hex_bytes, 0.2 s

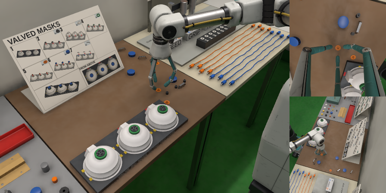R 59 685 843, 0 100 0, 43 0 -90, 43, tips 0 -28 200, 24 14 200, -24 14 200. Base. Camera 719, 0 67 74, 100 0 0

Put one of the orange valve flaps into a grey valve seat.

8047FB886800800800D078007F17F381380B7F37FA80A7F3800800800
